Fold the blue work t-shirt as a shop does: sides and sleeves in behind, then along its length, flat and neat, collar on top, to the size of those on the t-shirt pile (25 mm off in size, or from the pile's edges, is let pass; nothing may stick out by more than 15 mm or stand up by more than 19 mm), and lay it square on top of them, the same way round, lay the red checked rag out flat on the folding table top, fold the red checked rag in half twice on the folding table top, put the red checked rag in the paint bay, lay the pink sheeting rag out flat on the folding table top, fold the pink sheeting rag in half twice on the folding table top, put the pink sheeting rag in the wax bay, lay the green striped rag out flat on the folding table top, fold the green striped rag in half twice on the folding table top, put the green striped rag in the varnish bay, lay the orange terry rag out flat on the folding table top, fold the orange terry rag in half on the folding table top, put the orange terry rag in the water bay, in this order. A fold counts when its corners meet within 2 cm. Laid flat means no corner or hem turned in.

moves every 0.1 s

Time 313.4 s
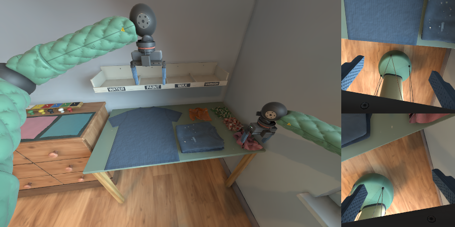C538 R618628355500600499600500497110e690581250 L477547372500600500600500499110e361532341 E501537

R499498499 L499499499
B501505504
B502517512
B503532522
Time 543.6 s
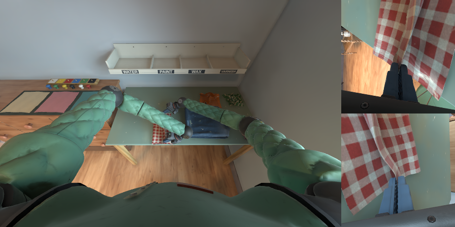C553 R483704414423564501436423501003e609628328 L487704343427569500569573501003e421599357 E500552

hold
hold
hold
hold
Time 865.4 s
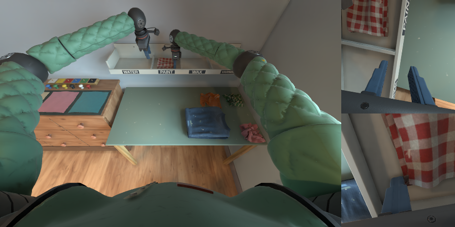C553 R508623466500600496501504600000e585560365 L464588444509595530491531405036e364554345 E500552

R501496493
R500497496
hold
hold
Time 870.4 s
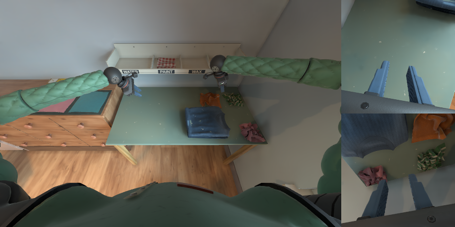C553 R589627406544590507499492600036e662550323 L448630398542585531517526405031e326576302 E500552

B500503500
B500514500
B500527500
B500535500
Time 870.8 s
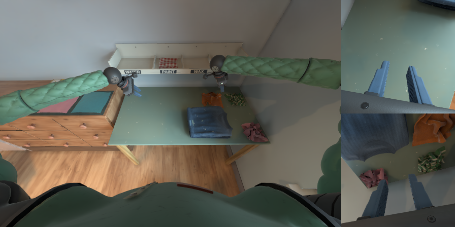C553 R587628406543590507499492600036e661550324 L446629398542585531517526405031e325576301 E500552

B500539500
B500534500
B500524500
hold
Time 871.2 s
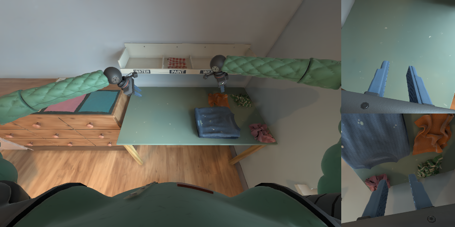C553 R590626406545589508499492600036e667550323 L450630398543585531517526405031e331576302 E500552

hold
hold
hold
hold
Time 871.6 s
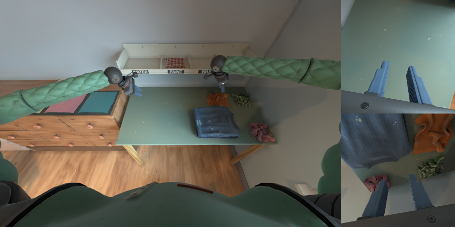C553 R588628406543590507499492600036e660550323 L447629398542585531517526405031e324576302 E500552

hold
hold
hold
hold
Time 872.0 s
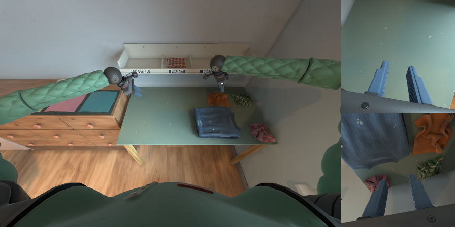C553 R589627406544589507499492600036e663550323 L448630398543585531517526405031e327576302 E500552

hold
R512503496
R522506492499500499500
R532510487
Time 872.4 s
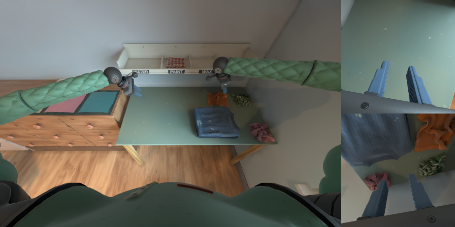C553 R595629404545589507499493600036e664550320 L448630398542585531517526405031e326576302 E500552

R539513484499501498500
R544517483499501498500e516504479
R544518484499500498500
R541516484499501498500
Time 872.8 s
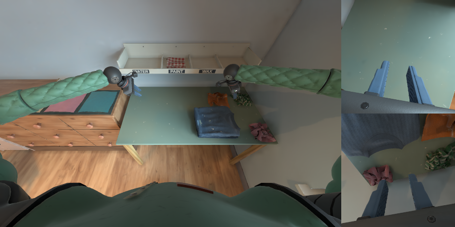C553 R613637398547588505500495600036e673551309 L448629399542585531517526405031e326576302 E500552

R540515482498501498500
R538517482
R535517482499500498500e509502484
R534517482499501498500
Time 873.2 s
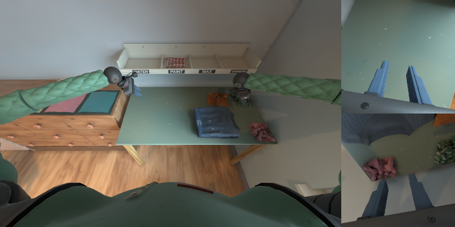C553 R629645390549587502500497600036e679553298 L448630399542585531517526405031e326576302 E500552

R534517483499501498500
R533520484
R531521486499500499500
R530521485
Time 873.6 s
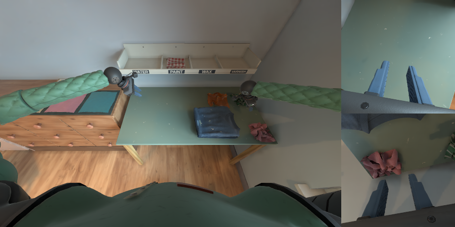C552 R644655384551586500501499600036e683555289 L448630399542585531517526405031e326576302 E500552

R530521484500500499500
R529521483500500499500
R528522482
R527523483500500499500e502503494
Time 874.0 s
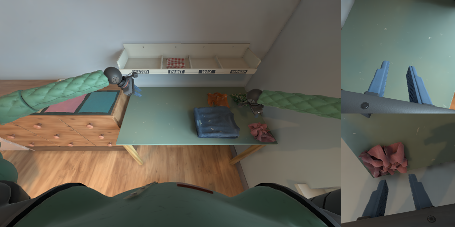C552 R657665377552586500501499600036e686557281 L448630399542585531517526405031e326576302 E500552

R526525484
R524525484500500499500
R521524485499500499500
R517518489
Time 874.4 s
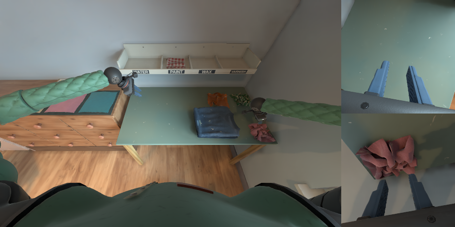C552 R667677371553585499501500600036e688559277 L448630399542585531517526405031e326576302 E500552

R512514492
R506506495
hold
hold
hold
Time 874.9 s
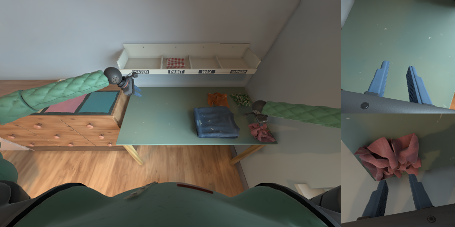C552 R670680370553585499501500600036e688560276 L447630399542585531517526405031e325576302 E500552

hold
hold
R498498499
R497498500
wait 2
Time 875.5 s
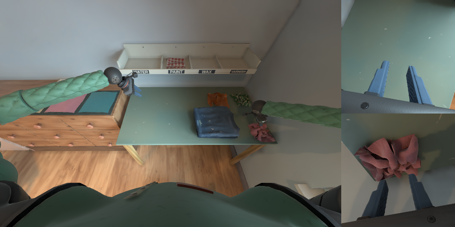C552 R669680370553585499501500600036e688560277 L447630399542585531517526405031e325576302 E500552

R498498497503503500500
R497498495506507500500
R496498492509510500500
R495499490511512501500
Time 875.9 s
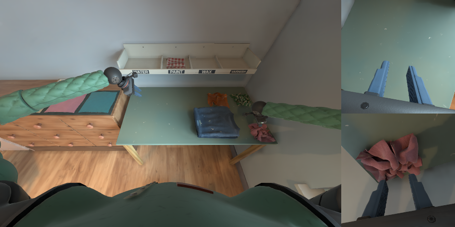C552 R668680368553585501510492599036e688560275 L448630399542585531517526405031e325576302 E500552

R494499490512514501500
R495498490513514501503
R495499490513514502500
R496499490512514502497
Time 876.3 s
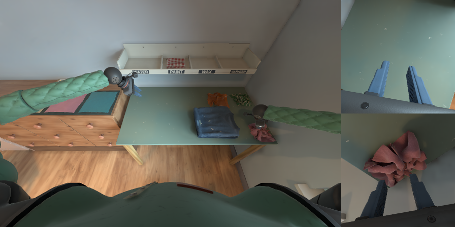C552 R667680365552585506531474591039e690560269 L447630399542585531517526405031e326576303 E500552

R496499491512514501500
R496499491513514501500
R496500490512514501500
R496500490512513501500
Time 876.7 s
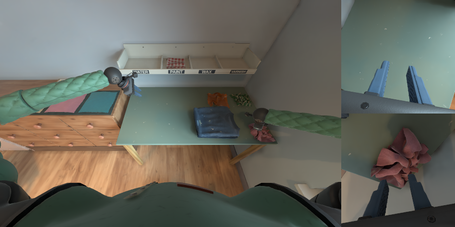C552 R665681361552585511550459576034e691560266 L447630399542585531517526405031e326576303 E500552

R497499492513514501500e500499501
R497500492512514501503
R497500492512514501500
R498501491512514502496
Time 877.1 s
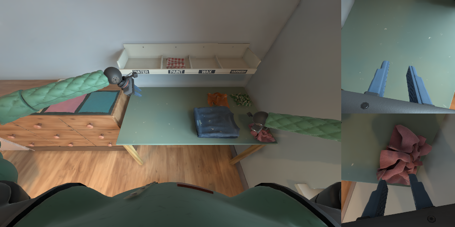C552 R664681358554583516565448555037e691560263 L447630399542585531517526405031e326576303 E500552

R499500492513514502500
R499500492513513502500
R499501493512513503500
R498502494512513505500
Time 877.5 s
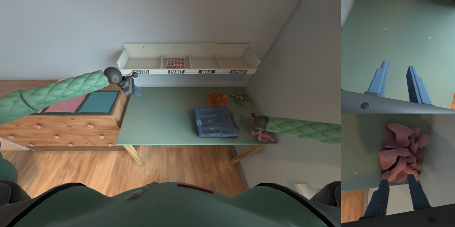C552 R664682355554582520576442530032e692560260 L448630399542585531517526405031e326576303 E500552

R498502494513512506500
R498502493513512506500
R499502493513512506503
R498503494513512506500
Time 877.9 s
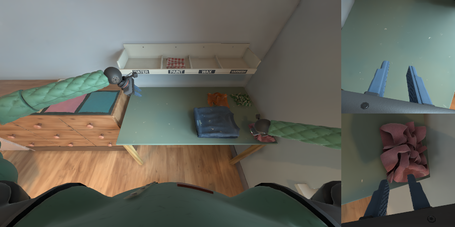C552 R664684353551582526584446503034e693560256 L447630399542585531517526405031e326576303 E500552

R498503494513511506496
R498503494513512506500
R499504495513512506500
R499504495513512506500
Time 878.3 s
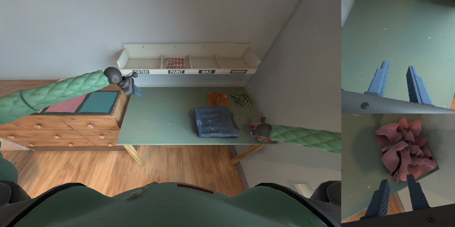C552 R664686351549581533587456478030e693560254 L447630399542585531517526405031e326576303 E500552

R499504495513512506500
R498505494513512506500
R499505495513512506500
R499505495513512506503
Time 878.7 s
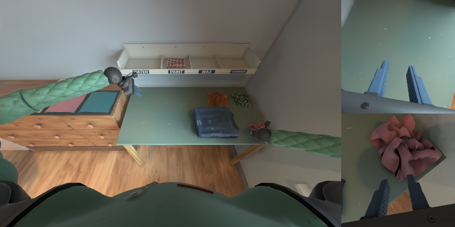C552 R664688349548578540584471455030e693560253 L447630399542585531517526405031e326576303 E500552

R499504495513512506500
R499505495513512507500
R499505496513512506495
R499506496512511506500
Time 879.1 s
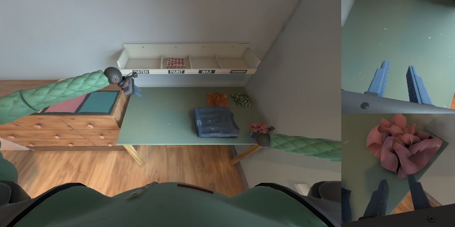C552 R664691348549574546576489436033e693562253 L447630399542585531517526405031e326576303 E500552

R499505497510509505500
R500502497507507503500
R499500498504504501500
R499499499
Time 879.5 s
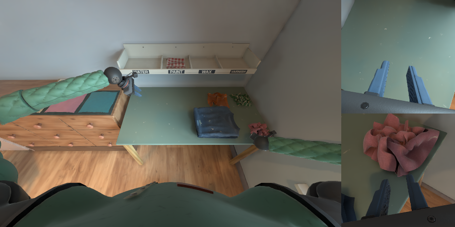C552 R664693347550571549569501427028e693564253 L447630399542585531517526405031e326577303 E500552

hold
hold
R502504502500500500503e498504510
R506509504e497506513
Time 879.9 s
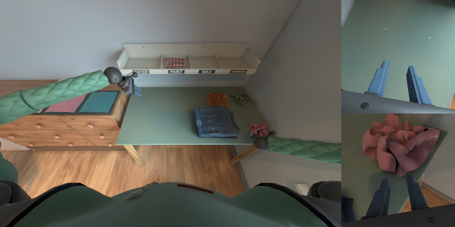C552 R665695348550571549569501427029e693564254 L447630400542585531517526405031e326576303 E500552

R506509506
R506508504500500500494
R505507504
R504505504
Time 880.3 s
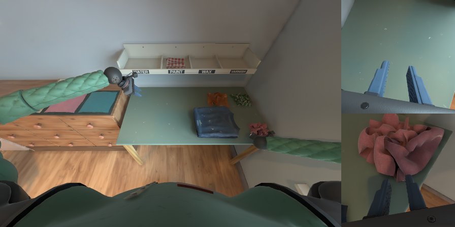C552 R668699350550571549569501427025e692566257 L447630399542585531517526405031e326576303 E500552

R504504503
R503504503
R503504503
R503503502
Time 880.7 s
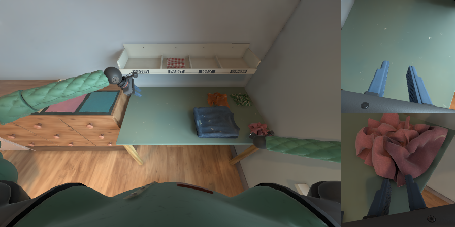C552 R670702352550571549569501427025e691567259 L447630399542585531517526405031e326576303 E500552

R501500500500500500503
hold
R499498499
hold
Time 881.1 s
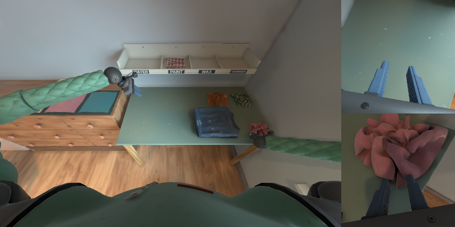C552 R670702352550572549569501427028e691568259 L447630399542585531517526405031e326576303 E500552

R499498499500500500496
hold
hold
R499498500500500500494
hold
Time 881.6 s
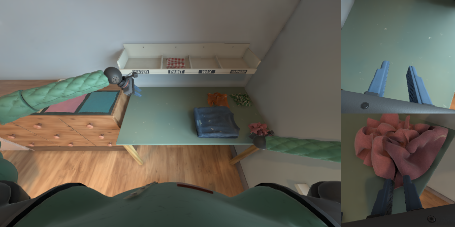C552 R670702352550572548569501427018e691568259 L447630399542585531517526405031e326576303 E500552

hold
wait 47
R500498499501500500491
R500499499501500500491
R500499499500500500496
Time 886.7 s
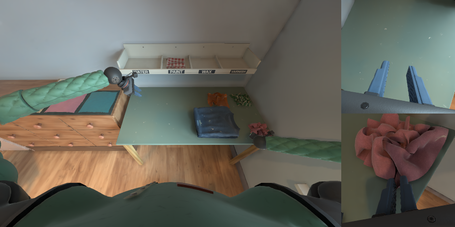C552 R670702352550571549569502427009e691568259 L447630399542585531517526405031e326576303 E500552

R499498499500500500503
hold
hold
R499498499500500499495
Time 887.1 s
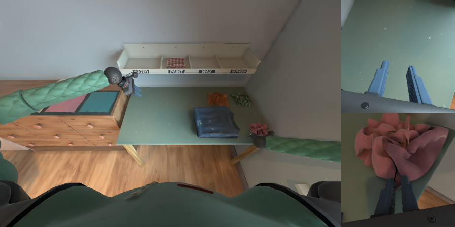C552 R670702352550571549569502427012e691568259 L447630399542585531517526405031e326576303 E500552

hold
R499498499500500500500
R500498499500500500505
hold
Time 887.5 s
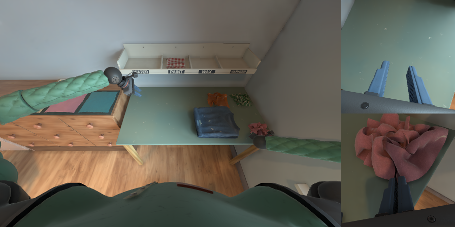C552 R670702352550571549569501427007e691568259 L447630399542585531517526405031e326576303 E500552

R499498499500500500495
hold
hold
hold
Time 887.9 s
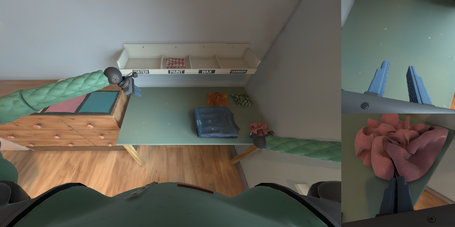C552 R670702352550571549569501427002e691568259 L447630399542585531517526405031e326576303 E500552

hold
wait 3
R499495499499500500500
R498490498498499501500
R498485498496499502500
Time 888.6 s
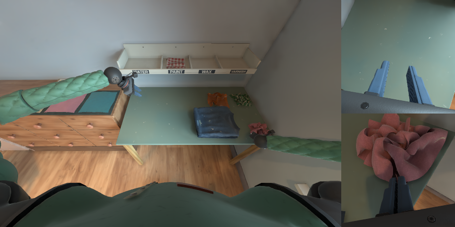C552 R669700351549573547569500428002e692567258 L447630399542585531517526405031e326576303 E500552

R499481499495499502500
R499478499494499501500
R499476498494499501500
R499472500493498500500
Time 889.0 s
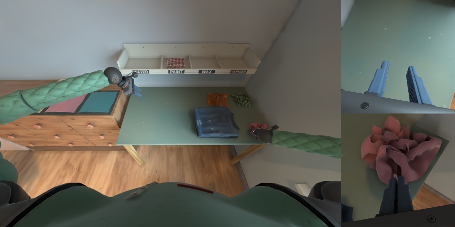C552 R669690352547578542571495429002e693561253 L447630399542585531517526405031e326576303 E500552

R500469502493498499500
R501466504493498498500
R502464506492498498500
R503462506492498499500
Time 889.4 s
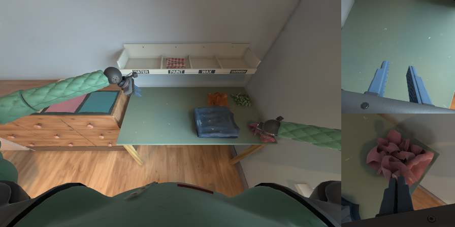C552 R670676354547581534573486433002e694556248 L447630399542585531517526405031e326577303 E500552

R503461507493498499500
R502460505493497498500
R501461504493497497500
R501458504493497497500
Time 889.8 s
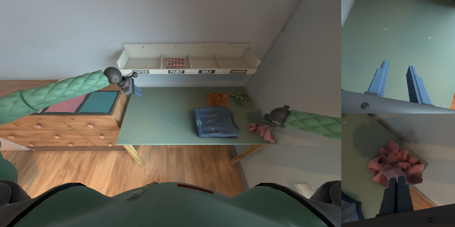C552 R671659357548583527575477438002e695551244 L447630399542585531517526405031e326577303 E500552

R501458504494496496500
R502456505494496496500
R502455505494496496500
R502455503495496496500
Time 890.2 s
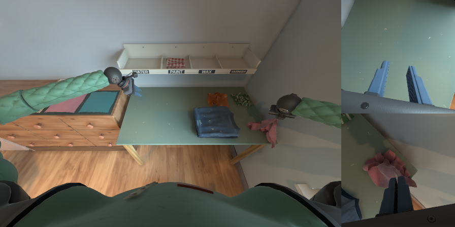C552 R672640359551583523577467446002e695548240 L447630399542585531517526405031e326576303 E500552

R501455502495496495500
R500456501494496495500
R499456501494496495500
R499457501495496495500
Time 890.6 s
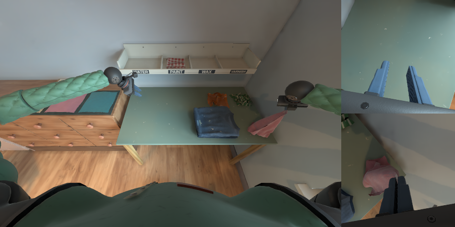C552 R673622360555581519578458454002e695546238 L447630399542585531517526405031e326577303 E500552

R499459500496497495500
R498458501496497495500
R497459501496496494500
R498459501496496494500
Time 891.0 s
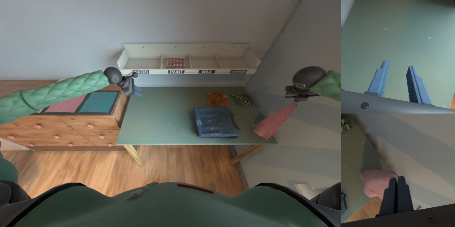C552 R672604361560578518577449462002e695545238 L447630399542585531517526405031e326577303 E500552

R498462500496496495500
R498469499496497496500
R498477499497498497500
R498487500499499498500
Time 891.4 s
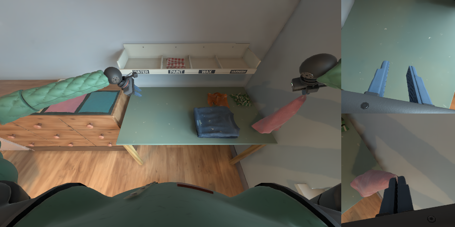C552 R672593361564575516576443467002e695545239 L447630399542585531517526405031e326577303 E500552

hold
hold
hold
hold
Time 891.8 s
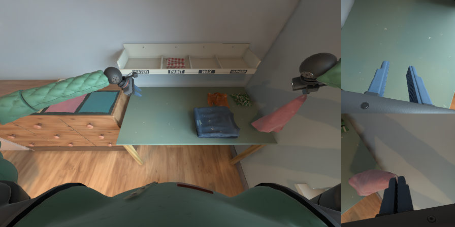C552 R672593361564575516575443467002e695545239 L447630399542585531517526405031e326576303 E500552

hold
hold
hold
hold
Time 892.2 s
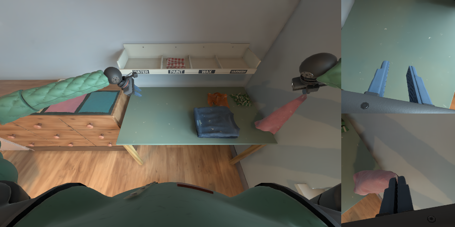C552 R672593361564575517575443467002e695545239 L447630399542585531517526405031e326576303 E500552

hold
hold
hold
hold
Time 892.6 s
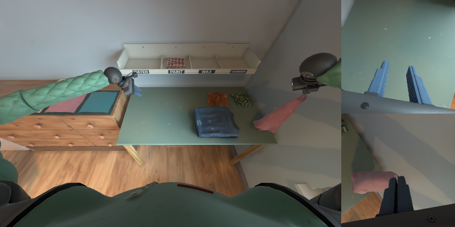C552 R672593361564575517575443467002e695545239 L447630399542585531517526405031e326576303 E500552

hold
hold
hold
hold
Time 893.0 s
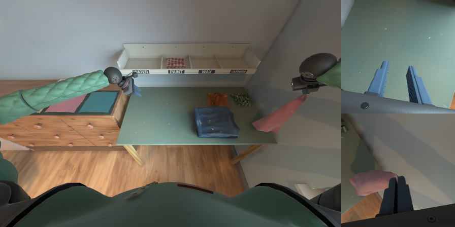C552 R672593361564575517575443467002e695545239 L447630399542585531517526405031e326576303 E500552

hold
hold
hold
hold
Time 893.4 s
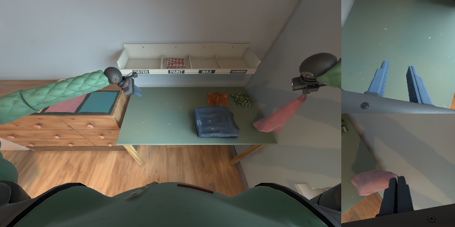C552 R672593361564575517575443467002e695545239 L447630399542585531517526405031e326576303 E500552

hold
hold
hold
hold
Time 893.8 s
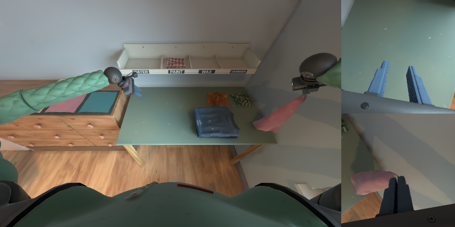C552 R672593361564575517575443467002e695545239 L447630399542585531517526405031e326576303 E500552

hold
hold
hold
hold
